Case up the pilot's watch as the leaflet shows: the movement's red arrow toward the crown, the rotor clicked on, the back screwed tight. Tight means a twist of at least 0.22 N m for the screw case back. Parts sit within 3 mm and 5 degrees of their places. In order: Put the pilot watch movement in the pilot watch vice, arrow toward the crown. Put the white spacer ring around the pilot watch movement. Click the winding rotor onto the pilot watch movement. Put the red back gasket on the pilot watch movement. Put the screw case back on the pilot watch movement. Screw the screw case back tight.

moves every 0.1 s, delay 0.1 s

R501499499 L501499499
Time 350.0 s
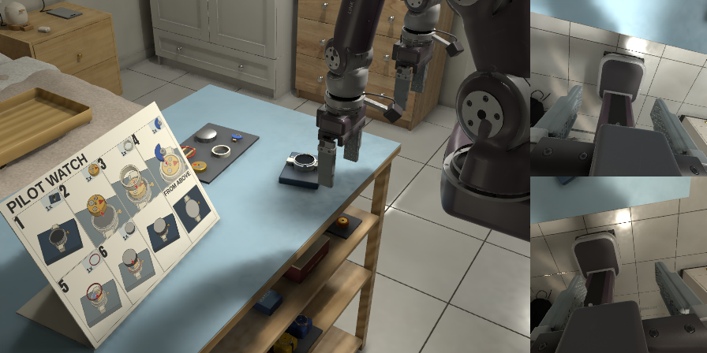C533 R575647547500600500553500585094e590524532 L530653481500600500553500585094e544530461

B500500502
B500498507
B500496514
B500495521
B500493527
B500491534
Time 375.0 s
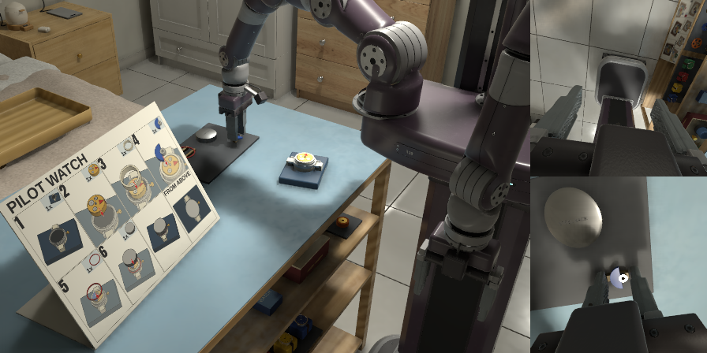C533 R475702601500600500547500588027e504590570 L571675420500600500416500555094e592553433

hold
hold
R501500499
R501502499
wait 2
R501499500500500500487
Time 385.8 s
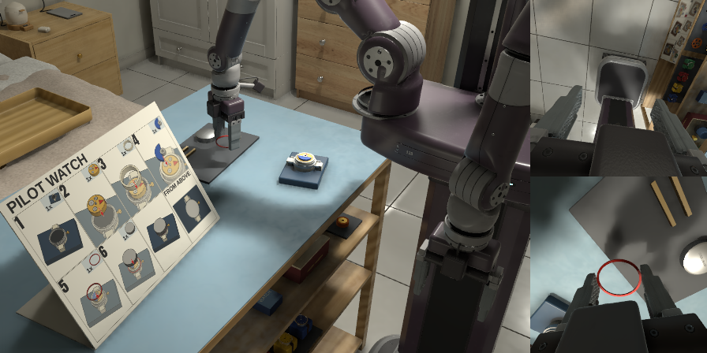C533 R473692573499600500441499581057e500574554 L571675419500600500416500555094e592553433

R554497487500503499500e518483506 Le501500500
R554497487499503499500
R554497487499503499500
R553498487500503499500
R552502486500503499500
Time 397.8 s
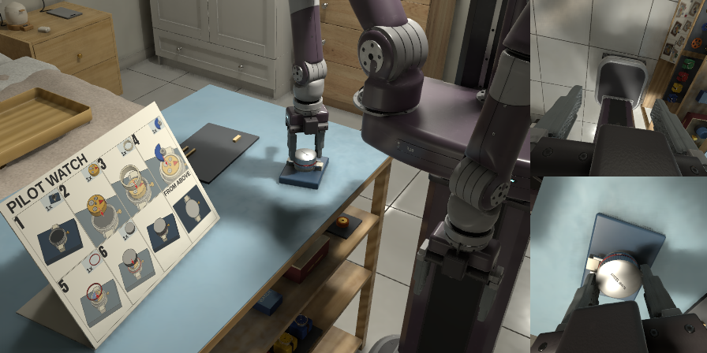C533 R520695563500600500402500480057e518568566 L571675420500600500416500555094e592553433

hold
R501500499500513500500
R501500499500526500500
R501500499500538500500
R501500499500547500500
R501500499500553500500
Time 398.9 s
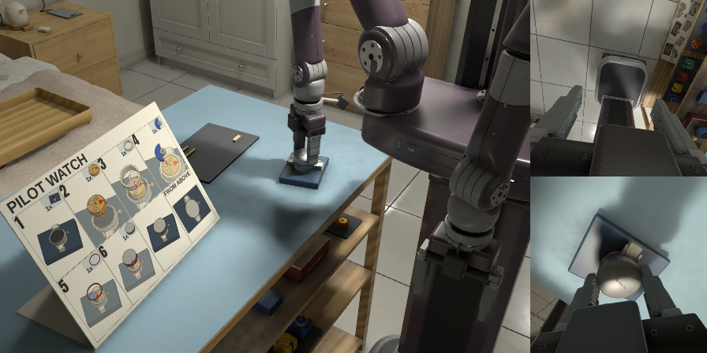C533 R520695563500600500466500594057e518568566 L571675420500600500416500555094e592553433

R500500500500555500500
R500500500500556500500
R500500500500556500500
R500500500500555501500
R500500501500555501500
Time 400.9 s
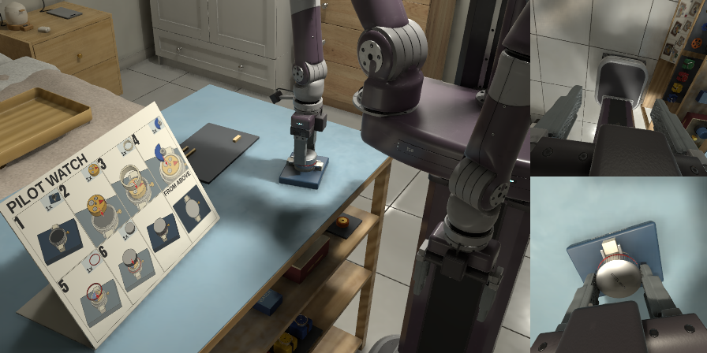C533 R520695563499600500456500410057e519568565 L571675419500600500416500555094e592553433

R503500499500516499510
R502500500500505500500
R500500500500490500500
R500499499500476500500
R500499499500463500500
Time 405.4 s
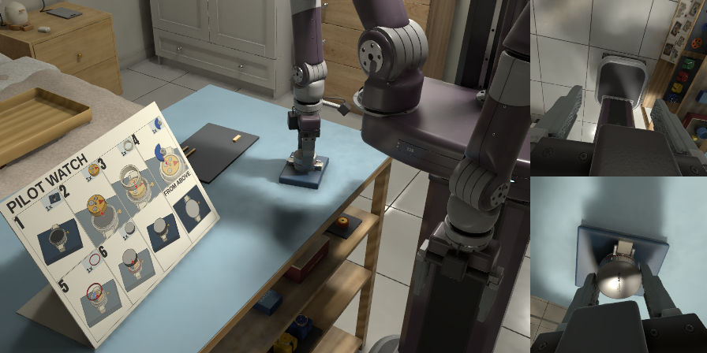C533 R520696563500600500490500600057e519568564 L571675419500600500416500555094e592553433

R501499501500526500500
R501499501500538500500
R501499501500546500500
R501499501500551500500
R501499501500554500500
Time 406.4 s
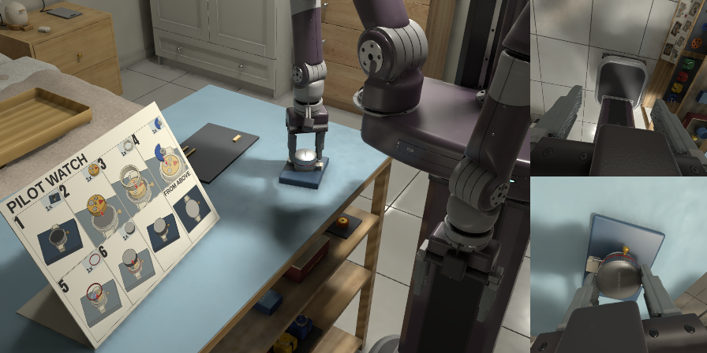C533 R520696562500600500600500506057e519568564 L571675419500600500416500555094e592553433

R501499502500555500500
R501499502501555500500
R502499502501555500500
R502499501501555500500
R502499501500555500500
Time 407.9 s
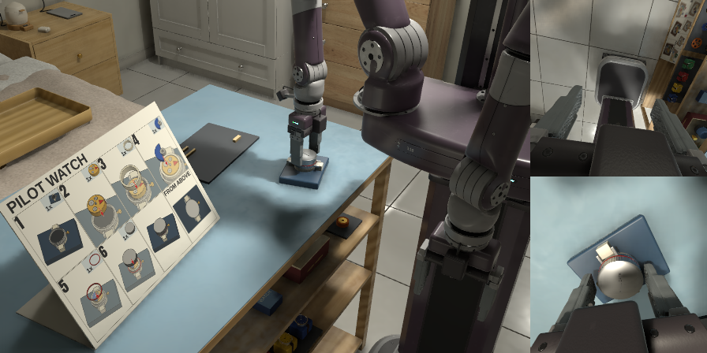C533 R520696563500600500441500420067e520568564 L571675420500600500416500555094e592553433

R500499499501463500500e497500502 Le501500500
R501499499501454500500
R501500500500450500500
R501500500500447500500
R501499499500446500500
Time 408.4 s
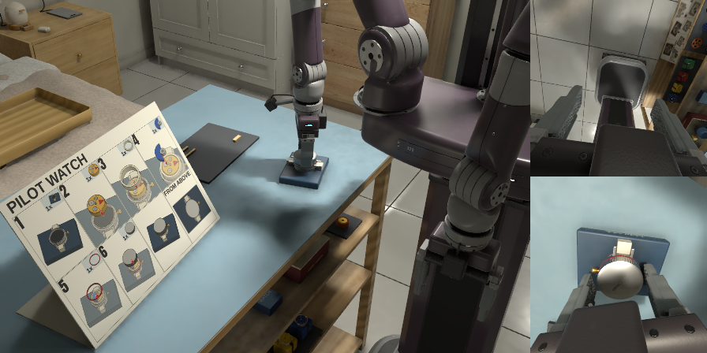C533 R520696563500600500513500401067e519569564 L571675420500600500416500555094e592553433

R501499499500446500500
R501499500500446500500
R501499500500446500500
R501499500500447500500
R501499499500446500500
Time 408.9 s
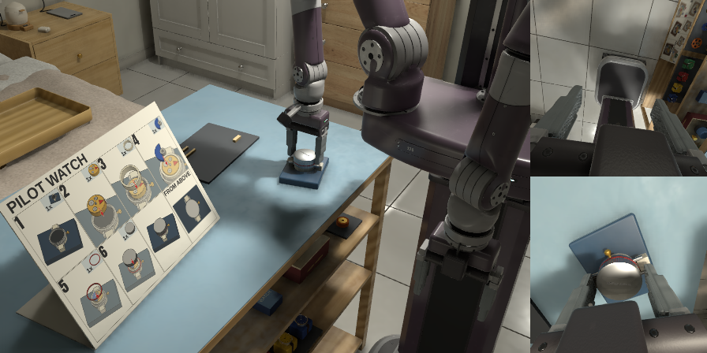C533 R520696563500600500591500458067e519568564 L571675420500600500416500555094e592553433

R501499499500446500500
R500499500500446499500
R500499500500446499500
R500499499500446500500
R501499499500446500500
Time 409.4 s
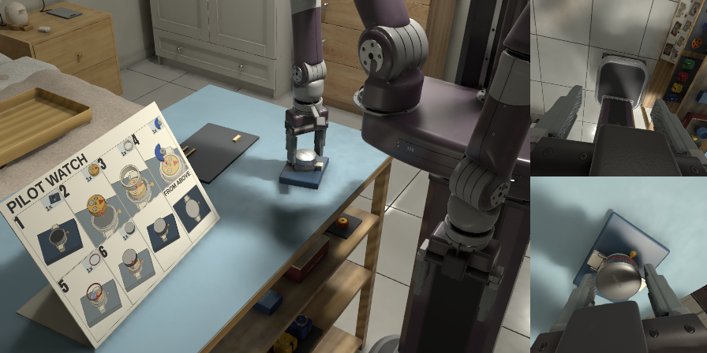C533 R520695563500600500585500553067e519568564 L571675420500600500416500555094e592553433

R501499500500447500500
R501499500500451500500
R501500499500456500500
R501500499500465500500
R501499500500475500500
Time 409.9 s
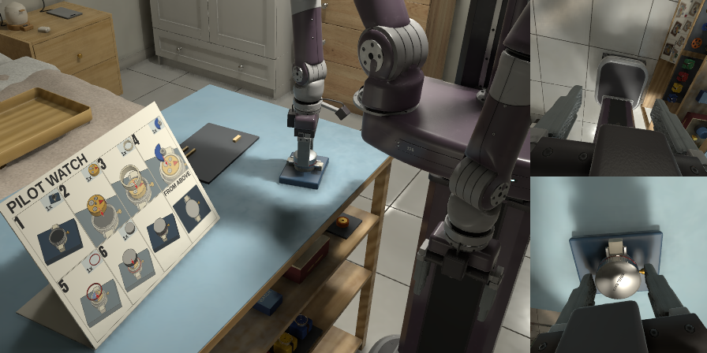C533 R520696563500600500511500599067e520568564 L571675420500600500416500555094e592553433

R501499500501485500500
hold
R500499499500499500500
hold
hold
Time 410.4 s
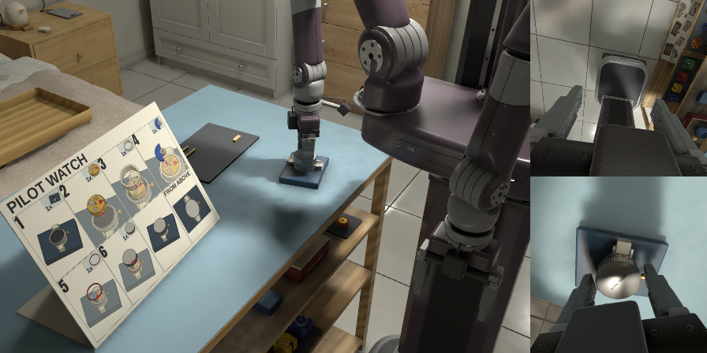C533 R520695563500600500492500600067e519568564 L571675420500600500416500555094e592553433

R501499500500500500460
R501499500500500500460
R501500499500500500460
R501500500500500501490
R501500500500500501490
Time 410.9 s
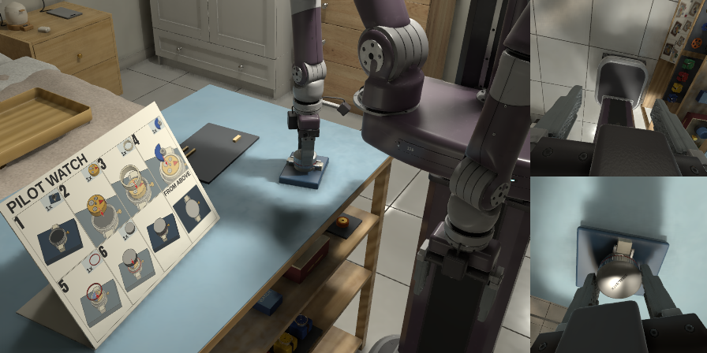C533 R520695563500600500492500600057e519568564 L571675419500600500416500555094e592553433

R501500500501500500490
hold
hold
hold
hold
hold
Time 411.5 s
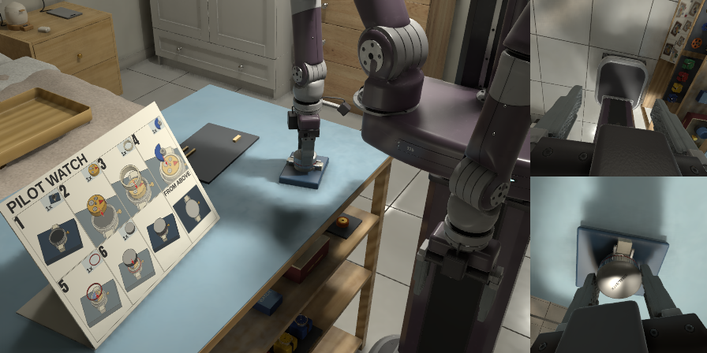C533 R520695563500600500492500600057e520568564 L571675420500600500416500555094e592553433

R501500500500511500500
R501500500500524500500
R501500500500536500500
R501500500500543500500
R501500500500547500500
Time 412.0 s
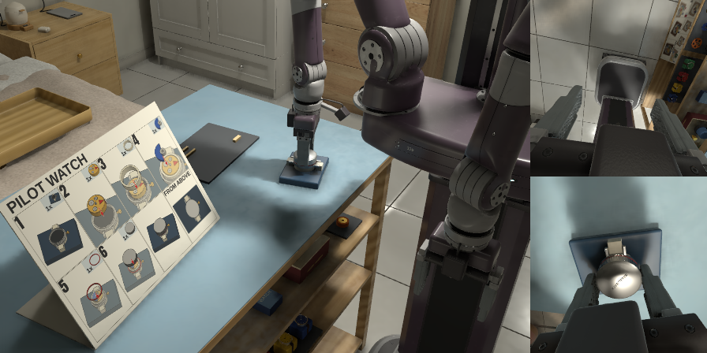C533 R520695563500600500530500595057e520568564 L571675419500600500416500555094e592553433

R501500501500550500500
R501500501500550500500
R501500501501551500500
R501500501501551500500e497501503 Le501500500
R501500501501551500500
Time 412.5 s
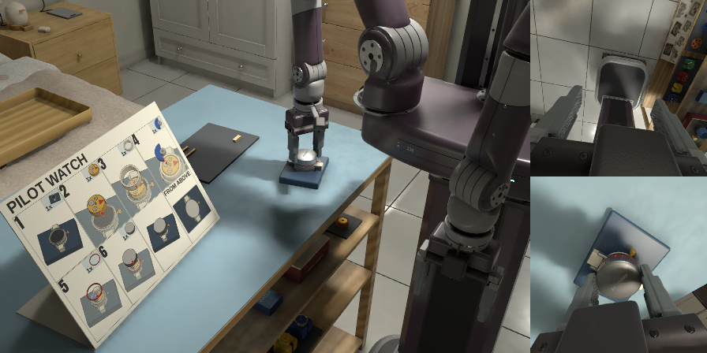C533 R520696563500600500594500534057e520568563 L571675419500600500416500555094e592553433

R501500501500551500500
R501500501500551500500
R501500501500550500500
R501500501501551500500
R501501501501551500500
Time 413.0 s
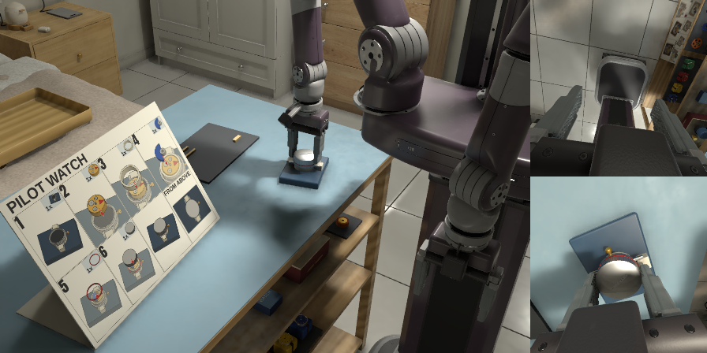C533 R520696563500600500584500446057e519568564 L571675419500600500416500555094e592553434

R502501501500548500500
R502501501500541500500
R502501501500533500500
R502501501500527500500
R502501501500523500500
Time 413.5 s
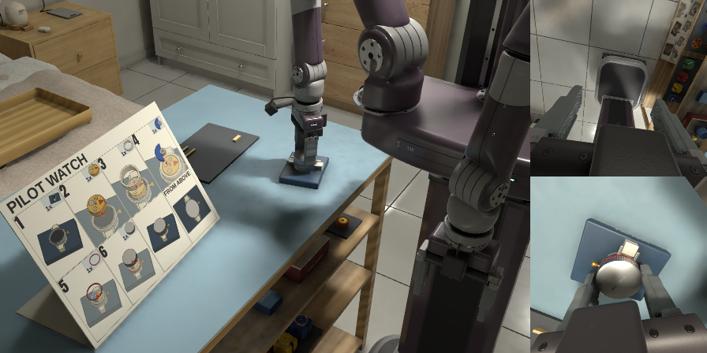C533 R520696563500600500524500403057e520568564 L571675419500600500416500555094e592553434

R502501501501520500500
R501501500501518500500
R501501500501516500500
R501501500500513500500
R501501500500509500500
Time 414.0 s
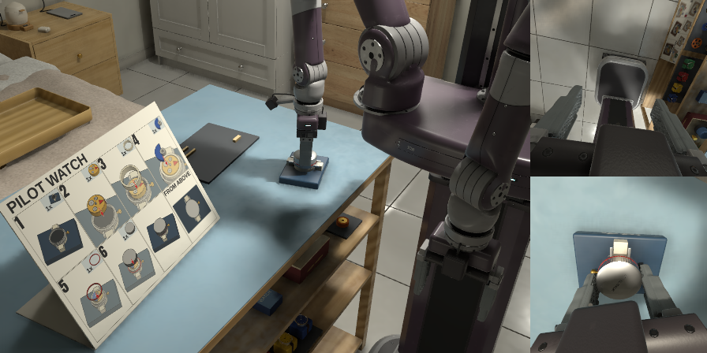C533 R520696563500600500493500400057e519569564 L571675420500600500416500555094e592553434

hold
hold
R501499500500500500500
hold
hold
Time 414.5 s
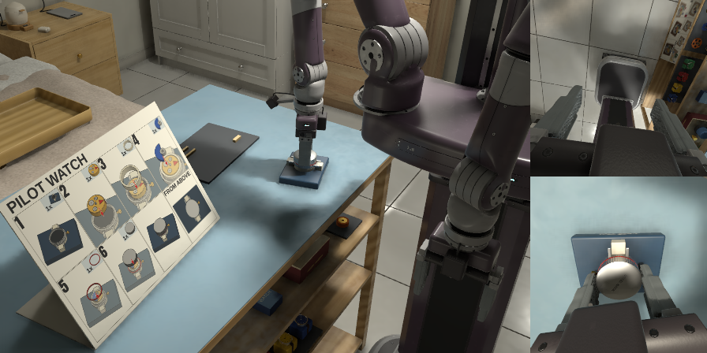C533 R520696563500600500488500401057e520569564 L571675420500600500416500555094e592553434

hold
R501499500500500500514
R501499500500500500511
hold
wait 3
R500499499500500500526
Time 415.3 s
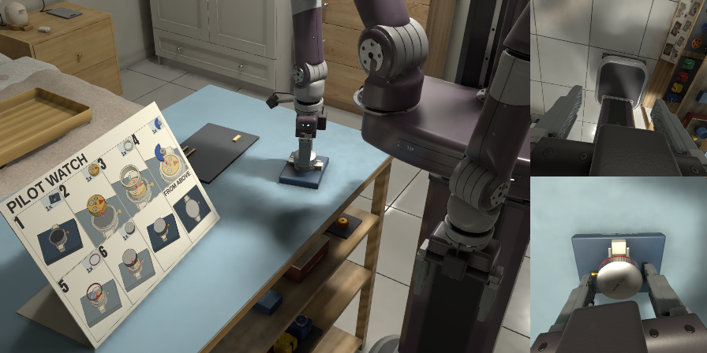C533 R520696563500600500488500401068e520569564 L571675420500600500416500555094e592553434

R500492499
R501483500500501500500
R503471498
R505462494
R508461488
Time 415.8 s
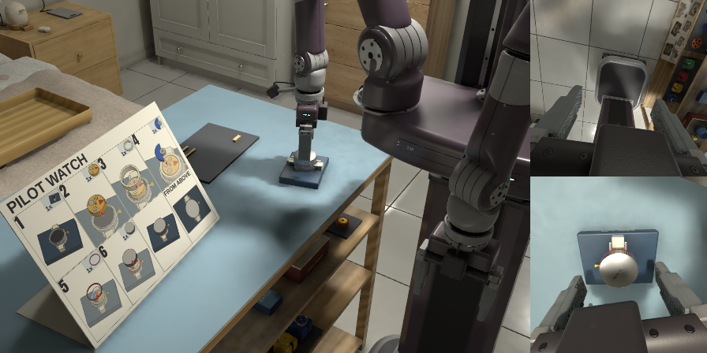C533 R520687562499600500487500401094e522562561 L571675420500600500416500555094e592553434

R512464483e513466478 Le501500500
R512471482e512473481 Le502500501
R510479486e510480484 Le502500501
R507489492e507490489
Re503496496
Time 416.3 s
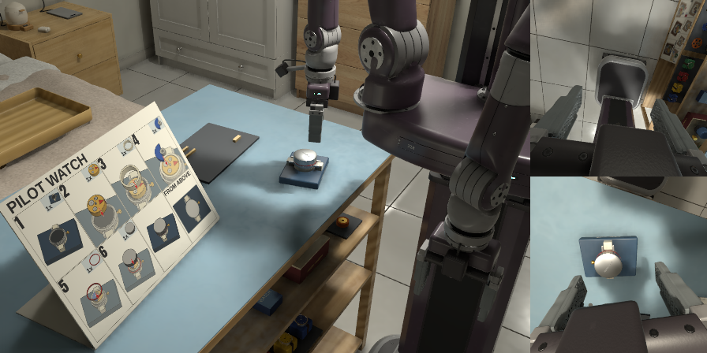C533 R525671555499600500487500401094e529545550 L571675419500600500416500555094e592553434

R501499499e500500499
Re499500500
Re499500500
Re499500500
Re500500500
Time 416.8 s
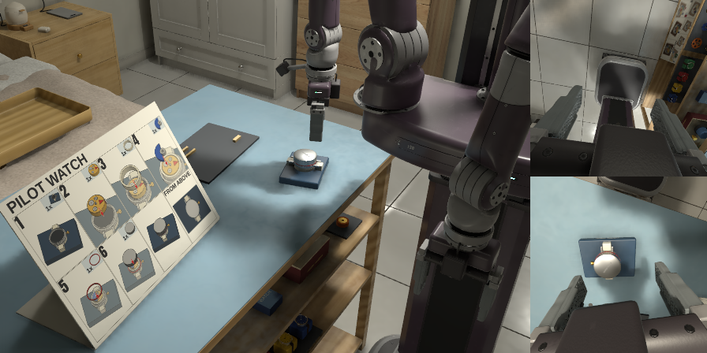C533 R526671555500600500487500401094e530544549 L571675420500600500416500555094e593553434

Re500500500
Re500500500
hold
hold
hold
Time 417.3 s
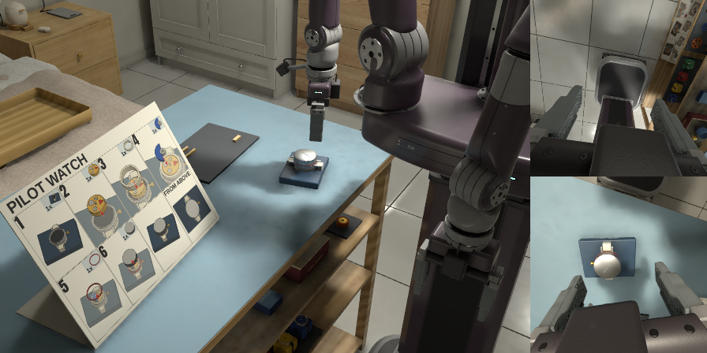C533 R526671555500600500487500401094e530544549 L571675420500600500416500555094e593553434

hold
hold
hold
hold
hold
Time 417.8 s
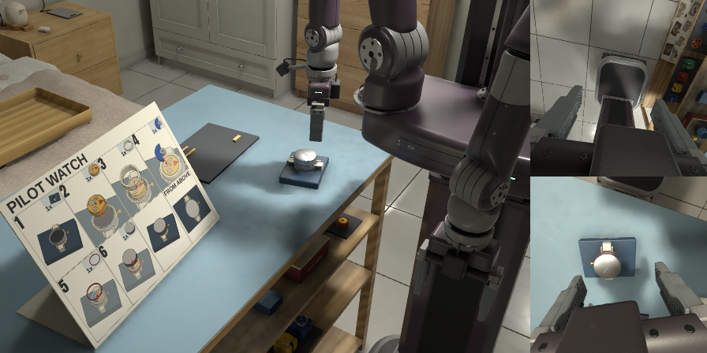C533 R526671555500600500487500401094e530544549 L571675420500600500416500555094e593553434

done
